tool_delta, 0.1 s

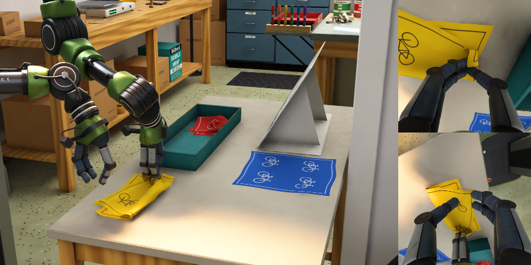R -251 535 1201, 1 100 3, -83 -1 55, 22, tips 0 -19 145, 12 20 146, -12 20 146. L -127 590 1346, 0 100 -2, 33 2 94, 0, tips 0 9 145, 12 -3 146, -12 -2 147. Base. Camera 621, 0 34 94, 100 1 0

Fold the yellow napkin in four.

R496506513499503501501t500498501i500501501m500500501 L501503508499501500500t500493498i500504498m500506498 B500500500
